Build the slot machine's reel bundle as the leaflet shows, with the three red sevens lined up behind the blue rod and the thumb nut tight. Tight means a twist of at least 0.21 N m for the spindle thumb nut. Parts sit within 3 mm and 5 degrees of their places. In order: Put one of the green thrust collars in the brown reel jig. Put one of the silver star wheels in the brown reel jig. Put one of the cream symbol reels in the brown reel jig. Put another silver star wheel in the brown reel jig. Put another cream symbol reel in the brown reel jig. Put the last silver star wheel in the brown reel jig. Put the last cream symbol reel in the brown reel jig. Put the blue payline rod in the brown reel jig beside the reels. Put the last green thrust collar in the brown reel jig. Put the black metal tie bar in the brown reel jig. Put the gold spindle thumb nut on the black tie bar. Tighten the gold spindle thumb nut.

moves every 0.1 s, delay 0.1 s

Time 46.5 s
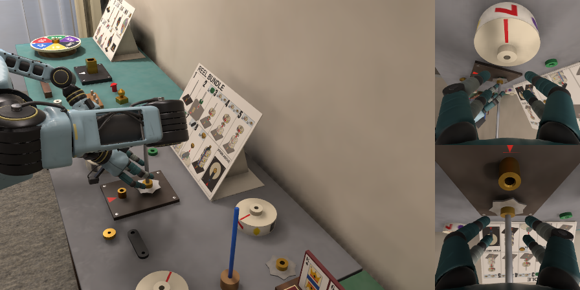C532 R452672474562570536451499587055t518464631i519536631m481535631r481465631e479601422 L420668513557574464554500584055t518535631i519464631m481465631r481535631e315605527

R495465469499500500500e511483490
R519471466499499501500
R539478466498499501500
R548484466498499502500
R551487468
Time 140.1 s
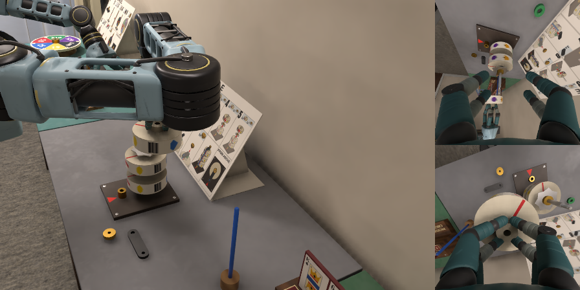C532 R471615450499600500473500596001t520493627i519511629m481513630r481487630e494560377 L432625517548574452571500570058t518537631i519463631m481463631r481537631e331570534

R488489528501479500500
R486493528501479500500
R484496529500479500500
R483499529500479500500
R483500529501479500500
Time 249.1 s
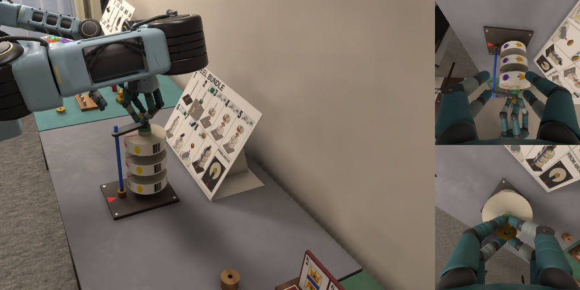C532 R459628478501600500587500450002t520491629i519509629m481508629r481491629e488555409 L433633506536574443584500554056t518536631i519464631m481465631r481535631e338578534

R499502498500521500500
R499502498500512500500
hold
hold
hold
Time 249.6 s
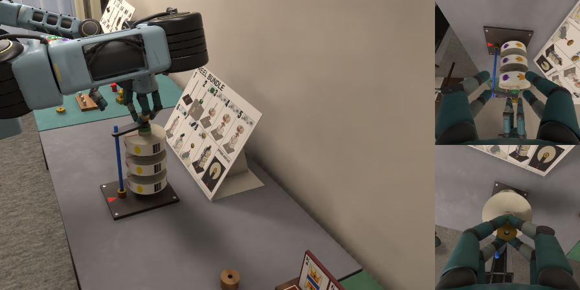C532 R459628478501600500571500430002t520491629i519509629m481508629r481491629e488555409 L433633506536574443584500554056t518536631i519464631m481465631r481535631e338578534

hold
R499501499t499503499i500493497m500494497r500507497
R500500499t499495501i500502500m500504500r500498500
R500499498t499486502i500513502m500514502r500487502
R499498498500497500500t499484502i500516502m500517502r500484502
R499498498500488499500t499485501i500517501m500517502r500483501
R499498499500475500500t500493500i500509500m500509500r500490500
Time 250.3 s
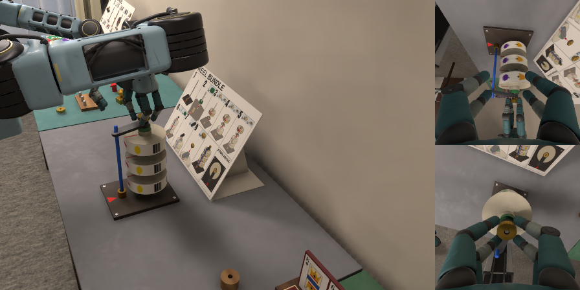C532 R459628478501600500574500433030t519476631i519523631m481522631r481478631e488555409 L433633506536574443584500554056t518536631i519464631m481465631r481535631e338578534

R500499499500459500500t500498500i500503500m500504500r500496500e499501501
R500499499500445500500
R500499499500437500500t500501500r500501500
R500499499500434500500e500503501
R500500499500434500500
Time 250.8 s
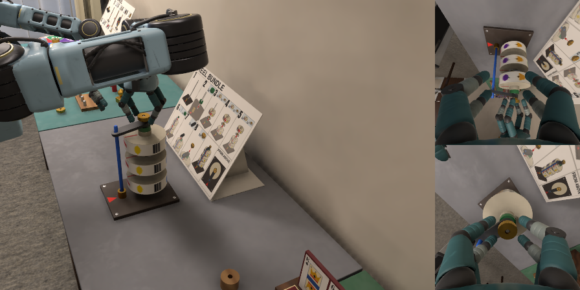C532 R459627478501600500600499505035t519474631i519526631m481526631r481474631e488556409 L433633506536574443584500554056t518536631i519464631m481465631r481535631e338578534

R500499499500434500500
R500499499500433500500e500503501
R500499499500433500500
R499500499500433500500
R499500498500434501500e500502500
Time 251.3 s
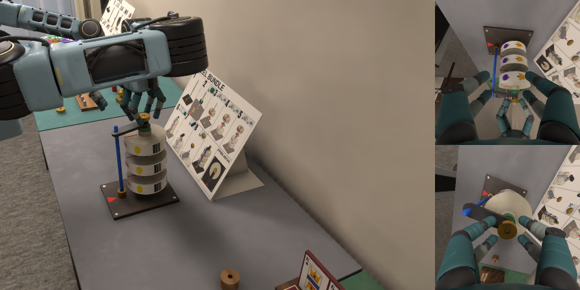C532 R459627479500600501550499587035t519474631i519526631m481526631r481474631e488557409 L433633506536574443584500554056t518536631i519464631m481465631r481535631e338578534

R499500498500433501500
R500499498500433500500
R500499498500433500500e500502501
R500500498500434500500
R500500499500434500500
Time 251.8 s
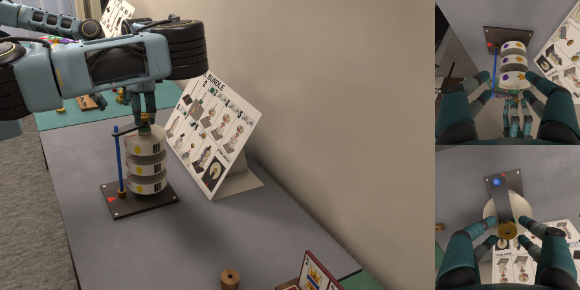C532 R458627478499600500453499588035t519474631i519526631m481526631r481474631e488558409 L433633506536574443584500554056t518536631i519464631m481465631r481535631e338578534

R500500499500433500500
R500499499500433500500e500501500
R500499499500433500500
R500499498500434500500
R499499498500434500500e500501500
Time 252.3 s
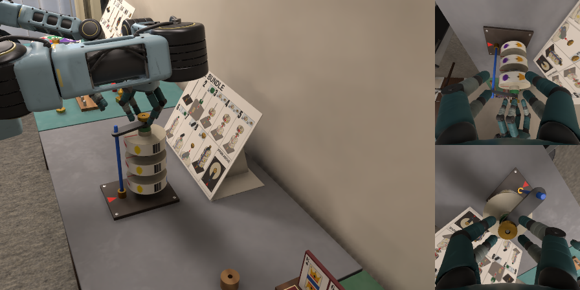C532 R459627478499600499400499498035t519474631i519526631m481526631r481474631e489559409 L433633506536574443584500554056t518536631i519464631m481465631r481535631e338578534

R500500498500433500500
R500500498501433500500
R500500498501433500500e500501500
R500500498500433500500
R500500498500433500500
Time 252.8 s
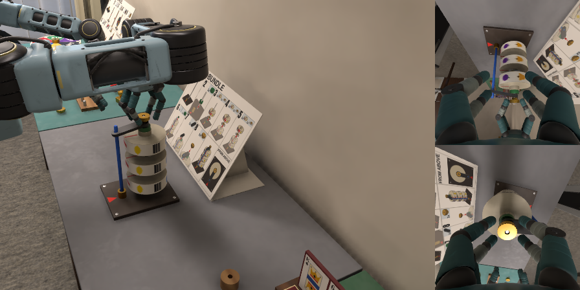C532 R459627478500600499448499415035t519474631i519526631m481526631r481474631e489560408 L433633506536574443584500554056t518536631i519464631m481465631r481535631e338578534

R499500499500435500500e500501500
R499501499501444500500
R500501499501456500500
R500500498500473500500
R500500498
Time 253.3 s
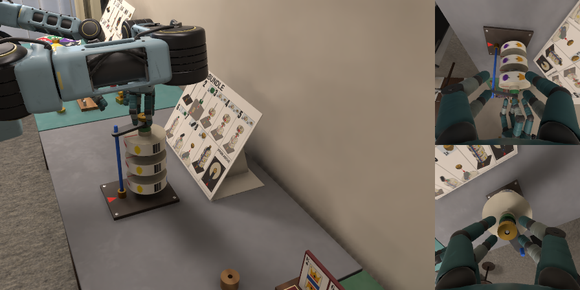C532 R459628478501600499514499401035t519474631i519526631m481526631r481474631e489560408 L433633506536574443584500554056t518536631i519464631m481465631r481535631e338578534

hold
hold
hold
Rt500506500i500494500m500494500r500506500
Rt500512500i500488500m500488500r500512500
Rt500512500i500488500r500512500
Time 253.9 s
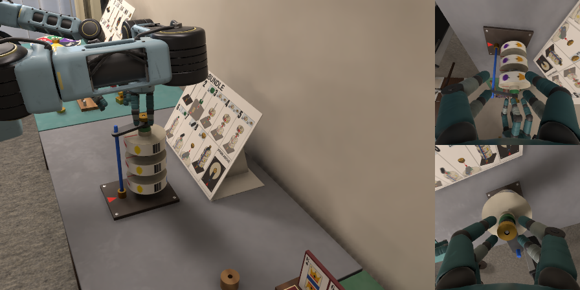C532 R459628478501600499515499401026t519479631i519521631m481522631r481478631e489561408 L433633506536574443584500554056t518536631i519464631m481465631r481535631e338578534

Rt500505500i500495500m500494500r500506500
Rt500505498i500492497m500492497r500508497
Rt500511495i500484493m500484493r500516493
Rt500517492i500475487m500476488r500525487
Ri500478489
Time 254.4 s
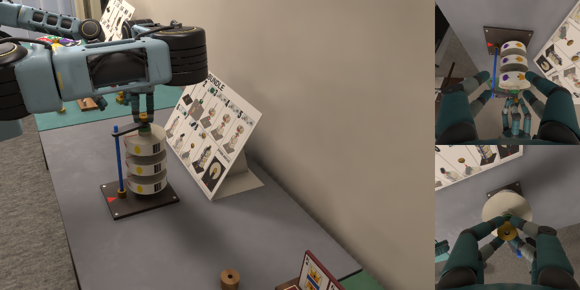C532 R459628478501600499515499401002t519490629i519509629m481509628r481491629e489561409 L433633506536574443584500554056t518536631i519464631m481465631r481535631e338578534

R500499498501502500500i500481490m500481491r500520490
R500498498501510500500t499512495
R500498498500521500500i500482491
R500498499500535500500e499497502
R499499499500547500500
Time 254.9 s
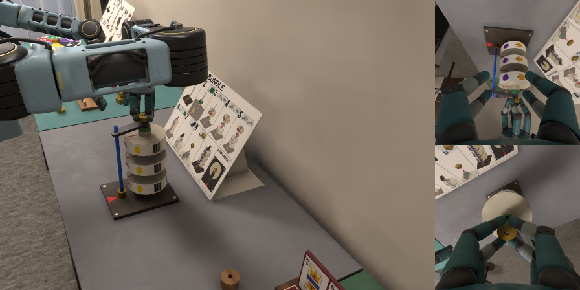C532 R459628478500600499487499401001t519491629i519509629m481508629r481491629e489561408 L433633506536574443584500554056t518536631i519464631m481465631r481535631e338578534

R499499498500555500500
R499499498500558500500t499511495m500483491r500517491
R500499498500559500500e499498502
R500499499500559500500t499510496i500484492m500484492r500516492
R500499499500558500500
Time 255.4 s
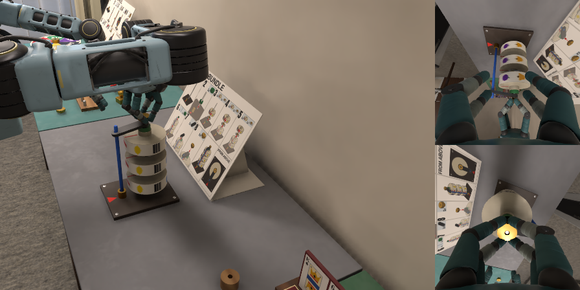C532 R459628478500600499421499439001t519491629i519509629m481508629r481491629e489560408 L433633506536574443584500554056t518536631i519464631m481465631r481535631e338577534

R500499499500558500500t499509496m500485492e499498501
R500499499500558500500i500485493r500515493
R500499499500559500500i500486493m500486493r500514493
R500499498500559500500t499508496m500487493
R500499498500559500500i501487494r501513494e500498500
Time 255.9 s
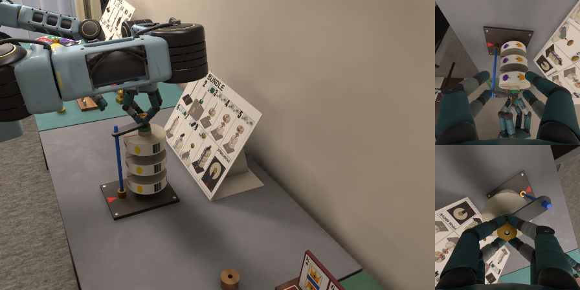C532 R458628478499600499402499522002t519491629i519509629m481508629r481491629e488560409 L433633506536574443584500554056t518536631i519464631m481465631r481535631e338578534

R501499498500559500500m501487494
R501499498500559500500i501487494r501513494
R501499498500559500500i501486493m501486493r501514493e499498502
R500499498500558500500
R500499498500558500500
